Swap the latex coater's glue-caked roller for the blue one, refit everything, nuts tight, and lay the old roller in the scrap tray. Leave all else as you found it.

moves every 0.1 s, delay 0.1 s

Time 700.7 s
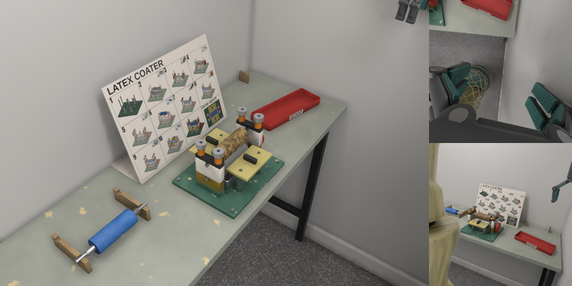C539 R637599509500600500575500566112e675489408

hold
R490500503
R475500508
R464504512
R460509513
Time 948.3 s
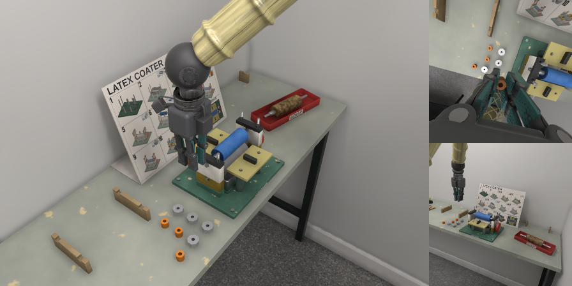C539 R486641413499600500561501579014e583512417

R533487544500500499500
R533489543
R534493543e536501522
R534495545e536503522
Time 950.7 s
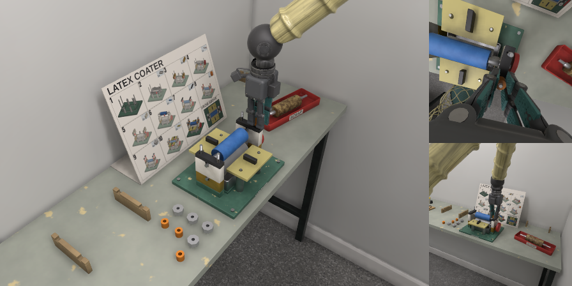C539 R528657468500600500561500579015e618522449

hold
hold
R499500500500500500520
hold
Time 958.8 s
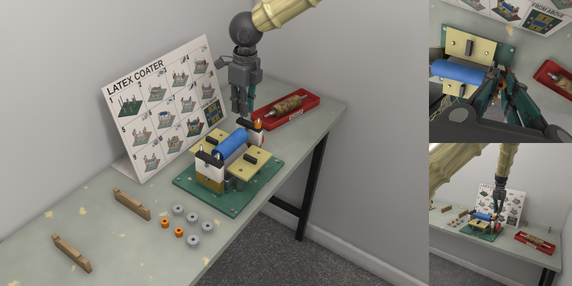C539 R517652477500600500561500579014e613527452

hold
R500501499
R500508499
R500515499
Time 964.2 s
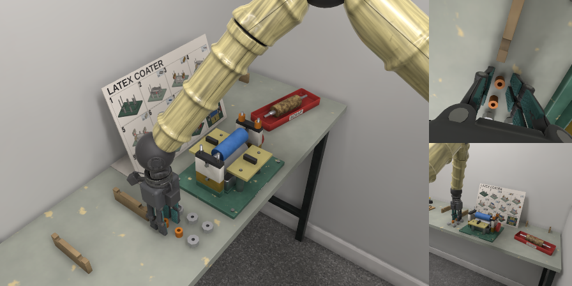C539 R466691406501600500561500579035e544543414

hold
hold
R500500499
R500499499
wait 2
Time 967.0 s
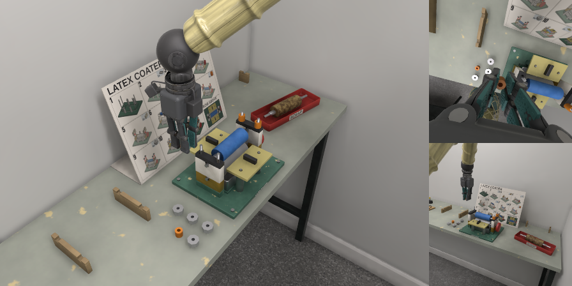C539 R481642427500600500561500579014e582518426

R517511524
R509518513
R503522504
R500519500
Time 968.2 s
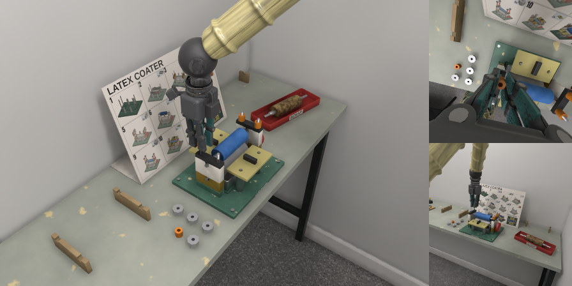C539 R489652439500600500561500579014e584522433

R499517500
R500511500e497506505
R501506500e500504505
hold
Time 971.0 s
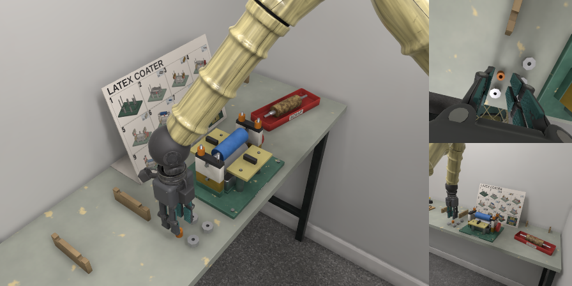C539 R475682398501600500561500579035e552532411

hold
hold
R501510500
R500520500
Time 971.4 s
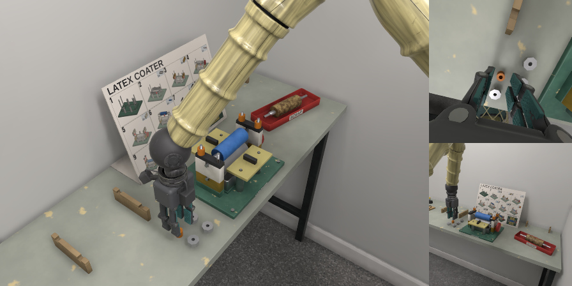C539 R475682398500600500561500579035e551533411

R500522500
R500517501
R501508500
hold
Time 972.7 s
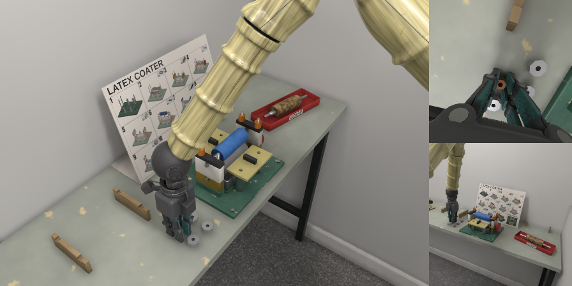C539 R475691398500600500561500579015e546537410

R500476500
R500461500e521480504
R500452500e526476504
R501449501e528475504
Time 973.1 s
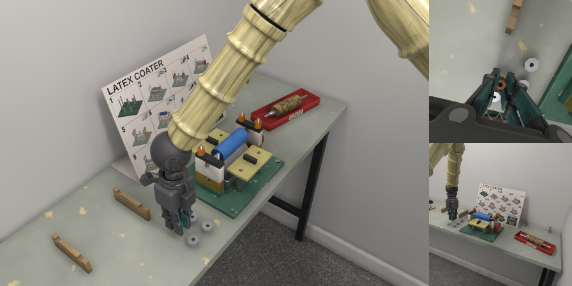C539 R475682398500600500561500579014e551532411

R501448501e529476503
R505449506e531477505
R510452513e533478509
R516457520e535481513
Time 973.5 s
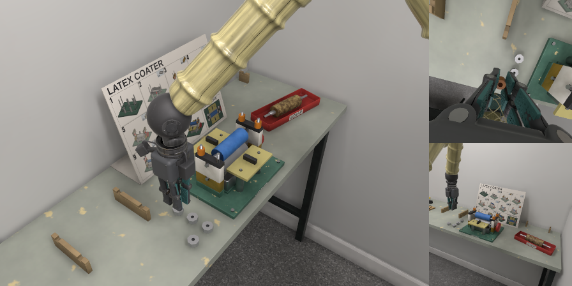C539 R476660400500600500561500579014e564521412

R521465528e537485516
R526474534e537489519
R529482537e536492521
R530489538e533495521
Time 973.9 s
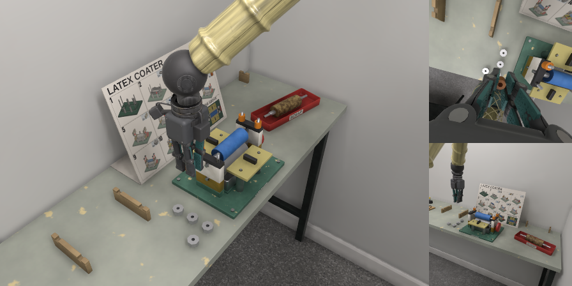C539 R483645409499600500561501579014e581514419

R530495539e531498521
R526503534e524501518
R518512523e511504513
R509518512
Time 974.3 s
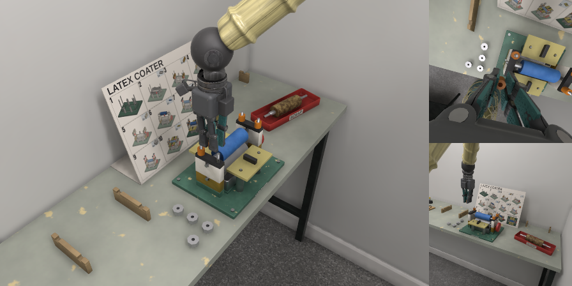C539 R497642427499600499561501579014e594513428

R503521504
R501519500
R500514499
R500508499
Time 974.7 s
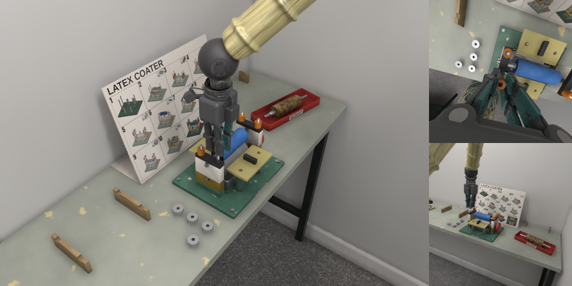C539 R500650430500600500561500579014e592515430

hold
hold
R499500499
hold
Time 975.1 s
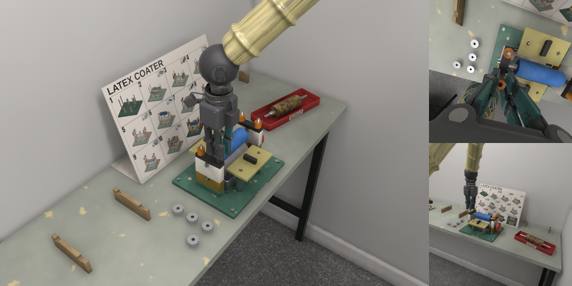C539 R500652430500600500561500579014e591516430

R500505500
R500512500
R500516500
R500514500
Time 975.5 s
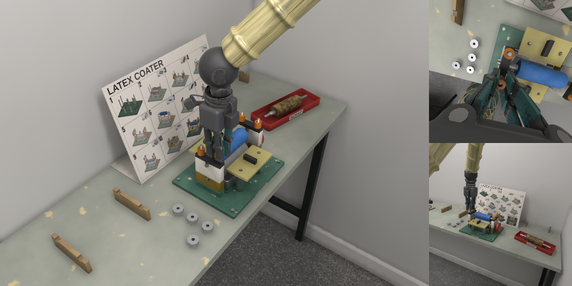C539 R499655430500600500561500579014e589517430

R501508500e497504504
hold
hold
hold
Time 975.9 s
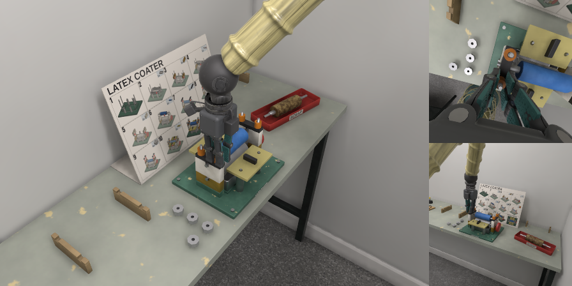C539 R500658430500600500561500579014e588518431

R500502500500500500520
hold
hold
hold
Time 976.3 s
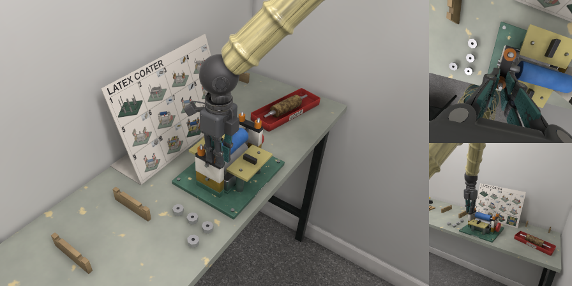C539 R500658430500600499561501579014e588519432

hold
hold
R500489499
R500472499
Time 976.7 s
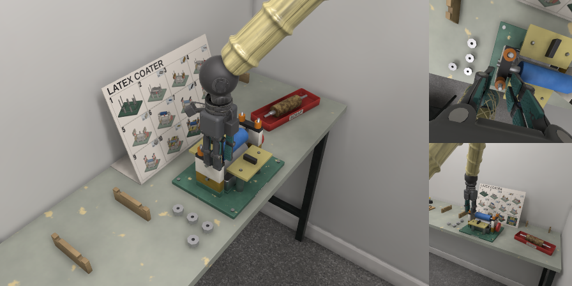C539 R500659430500600500561500579034e588519432

R497461491
R492462478e509486485
R486472464e497488480
R482484455e487491476
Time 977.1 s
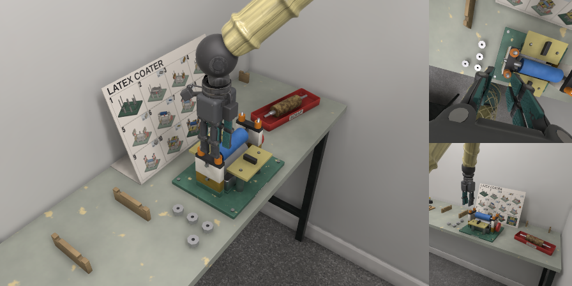C539 R497644424499600500561501579035e593513428

R481496451e478494473
R481506450e472499473
R483519454e468504476
R486534463e464511481
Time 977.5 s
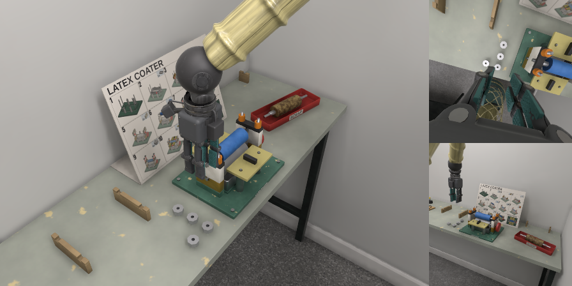C539 R490642406500600500561500579035e584510416

R489545472e462516485
R492551481e462520489
R496554487e463523492
R498554493e465525495
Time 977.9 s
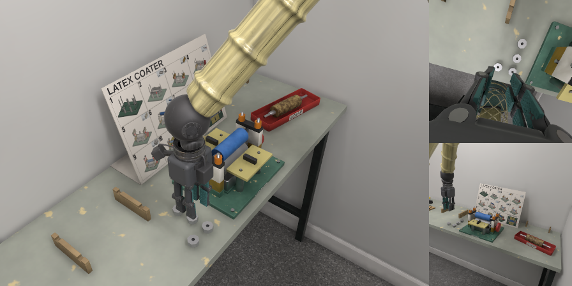C539 R485663392500600500561500579035e568516408

R499548497e470524496
R500537499e477519497
R501523500e486512498
R501509500e494505499
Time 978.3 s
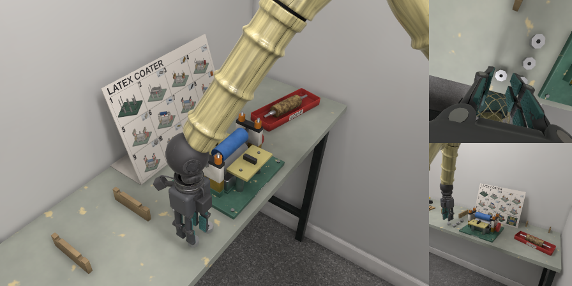C539 R484681391500600499561500579035e555526406

Re499501500
hold
R501500500
R501505500500509500503
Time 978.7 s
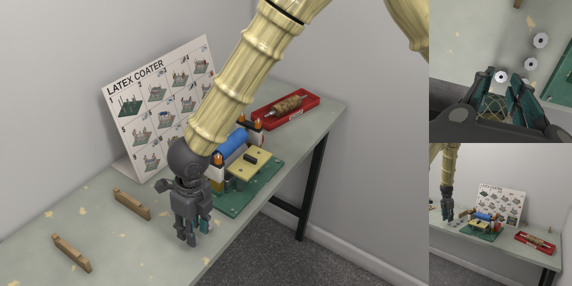C539 R484682391500600500561500579035e554527406

R500512500500527500500
R499517500501532500500
R500518500501520500500
R501514500500508500500
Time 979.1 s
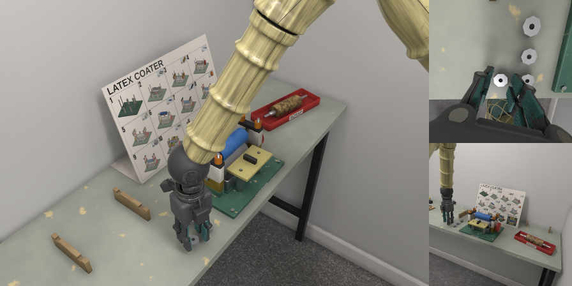C539 R484688391500600500584500555037e549528399

hold
R500501500
R500499498500500500500
R499500498
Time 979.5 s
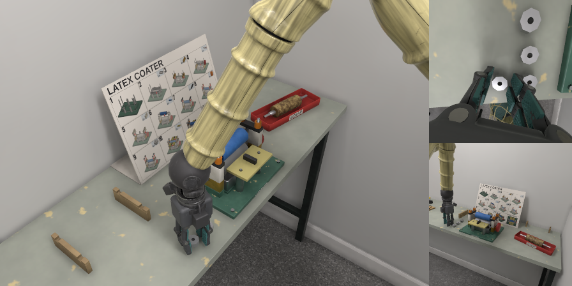C539 R485691391500600500586500551038e547530397

R499500500500500500462
hold
R501499500
hold
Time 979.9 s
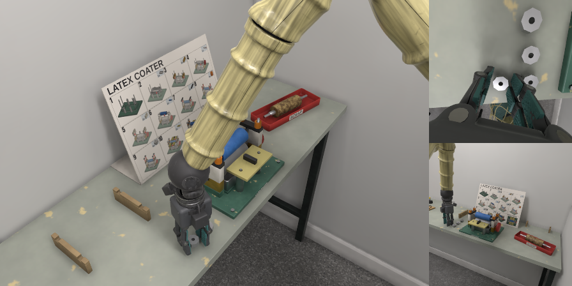C539 R484691391500600500586500551038e546530397

hold
hold
R500500500
hold
R500492500500499500500e506496504
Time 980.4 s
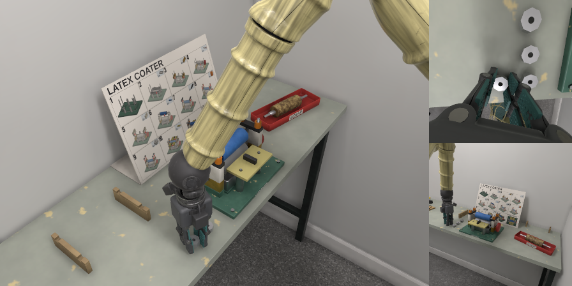C539 R485691391500600500586500551024e547530397

R500477500500497500500e516487507
R501463500500488500500e525481513
R501457501500475500500
R501456503500466500500
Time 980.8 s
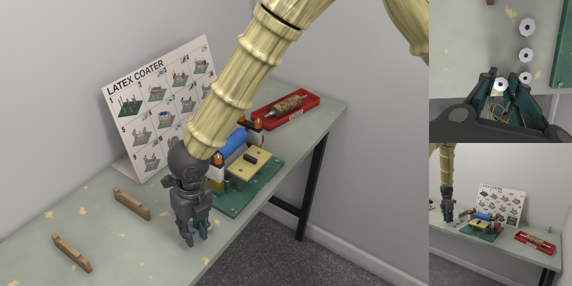C539 R485682391500600500581500558024e553525400

R503457506500463499500
R505458510500463499500e537493540
R508459513500463499500e538497544
R510461517500463500500
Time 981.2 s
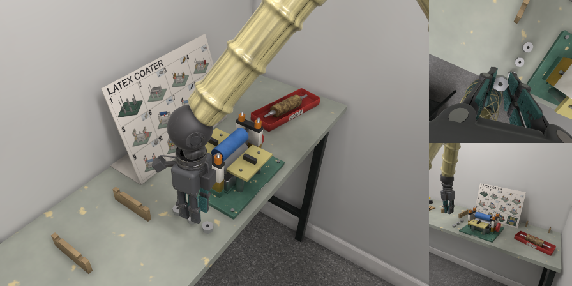C539 R486665393500600500547500589024e568519414

R512464521500463500500
R514468525500463499500
R516472529500463499500e539513544
R518478532500463499500e539517544
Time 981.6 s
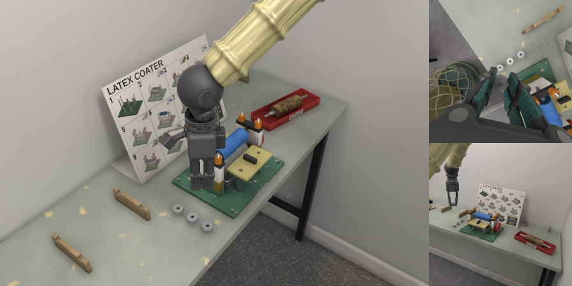C539 R491647402499600500485500599024e586520432

R520483535500462499500e539520541
R521487536500462499500e538522538
R521491536500463499500e537524537
R522495537500463499500e535525534
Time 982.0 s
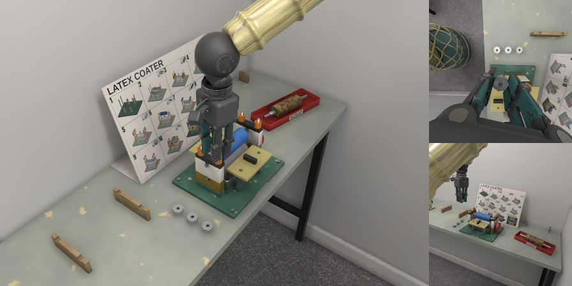C539 R500638417500600500434500575024e603528450

R522498538501463499500e535527532
R521499538501463500500
R521500538500463500500
R522500538500463499500
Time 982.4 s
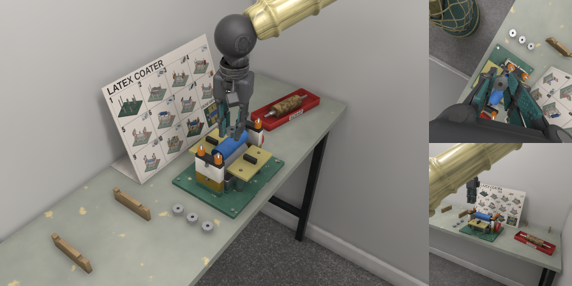C539 R509637434500600500404500529024e619540464

R522500538501463499500e533529521
R521501538501463500500e532531520
R521502538500463500500e531531517
R522505537500462499500e529530515
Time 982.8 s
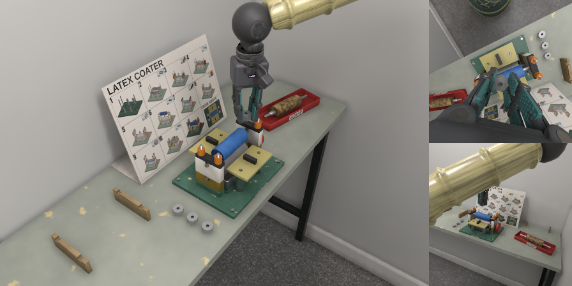C539 R518637451499600500404499474024e634553474

R522508536501462499500e527530513
R517515529501467499500e520527511
R510524518500473499500
R504526508500482500500
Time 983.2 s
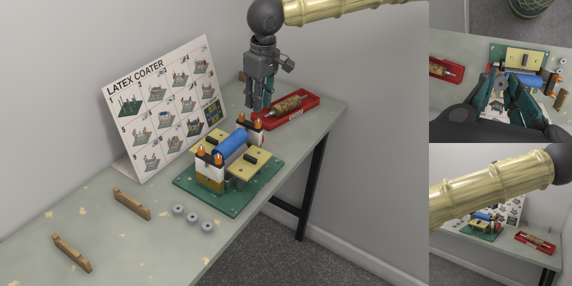C539 R527641466500600500431499428024e646567480

R501522502501492500500
R501515499
R500511499
R500508499
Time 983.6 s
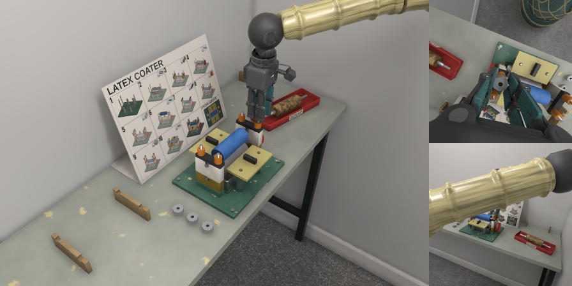C539 R529650468500600500444500417024e646571481

hold
R500503500
R499503500
hold
R499503500500511500500
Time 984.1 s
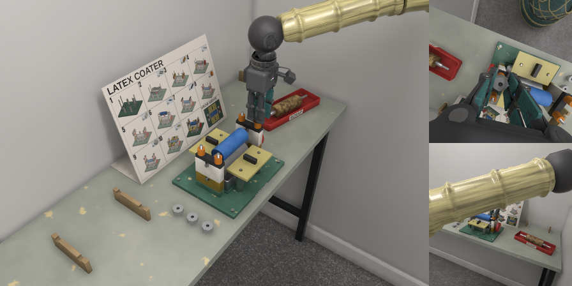C539 R529651468500600500444500417024e646571481

R499503500500532500500e499497499
R499503500500547500500
R499503500500552500500
R499503500500553500500e498491497
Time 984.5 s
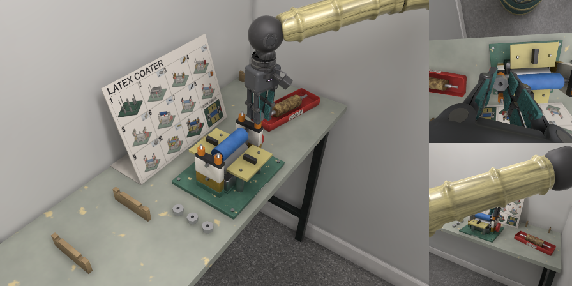C539 R529651468500600500411500454024e645569481

R499503500500553500500
R499503500500553500500e498490496
R499503500501553500500
R499503500501552500500e497488495
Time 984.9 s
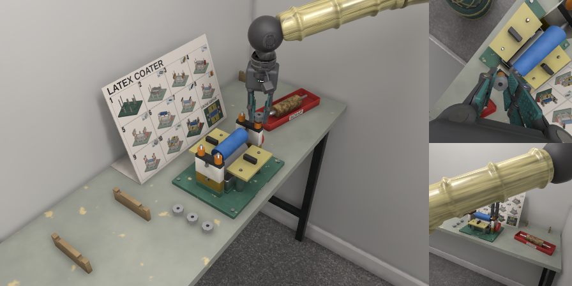C539 R529651468500600500405500530024e644564479

R500503500500553500500
R500503500500553500500e497487494
R500503500501553500500
R500503500501554500500e495483492
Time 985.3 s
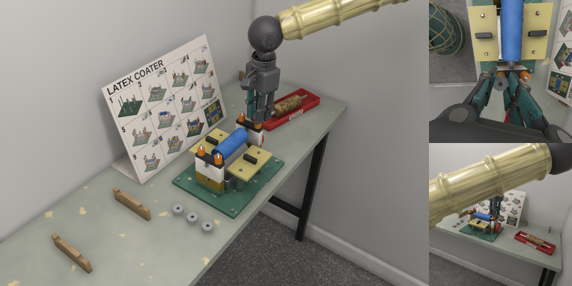C539 R528651468500600499453500588024e643559477

R500503500501555500500
R500503500500555500500e492480490
R500503500500555500500e490479488
R500503500501555500500e490478487
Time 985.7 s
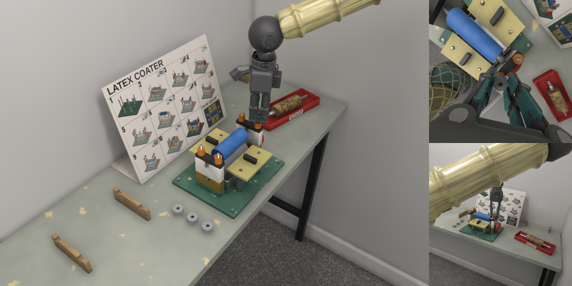C539 R528652468500600499531501595024e641551473

R500503500501555500500
R500503500500555500500e486474483
R500503500500556499500e484473481
R500502500500558500500e482472478
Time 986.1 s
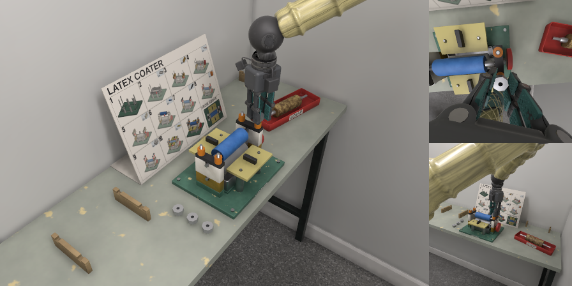C539 R528652468500600500590500543024e636540466

R500502500500560500500e479470475
R500502500500560499500e476469472
R500502500501561499500e473469469
R500502500501561499500
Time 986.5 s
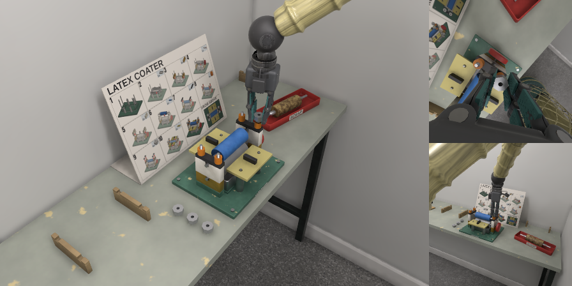C539 R528652468500600499591500458024e628528456

R500502500500561500500e468471464
R500502500501551499500e472478469
R499502500501528499500
hold
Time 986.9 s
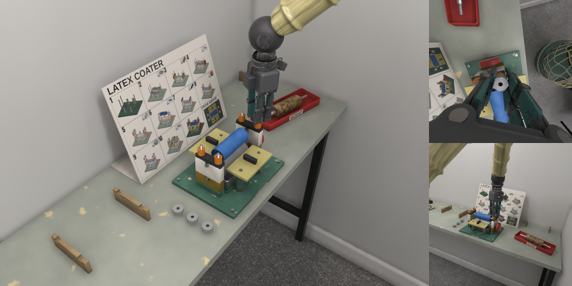C539 R528652468500600500535500406024e617517443

R499502500500502500500
hold
R499502500500500500515
R499502500500498500509
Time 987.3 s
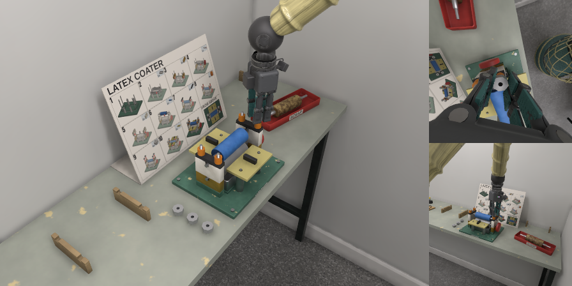C539 R528652468500600500532500405024e615516441

R500501500500489500500
R501499499500469500500e516512518
R501499499500452500500e525521529
R500500500500445500500e527526532
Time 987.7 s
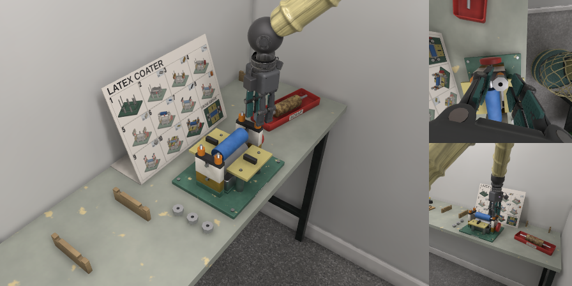C539 R528652468500600500552500415038e619518445

R500501501500444500500e526529531
R499500499500444500500e523529529
R500499499500444500500e520529526
R500500499500444500500e518529524
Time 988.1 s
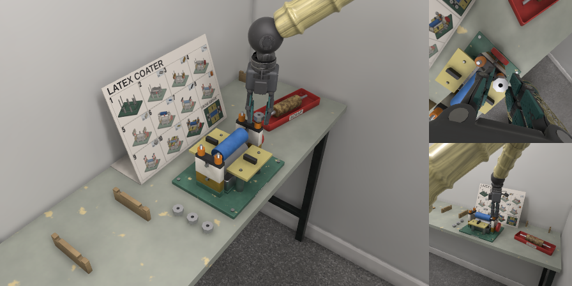C539 R528652468500600500598500481033e630530458

R500501499500445500500e516529522
R500500499500444500500e514528520
R500500499500444499500e512527518
R499499499500446499500
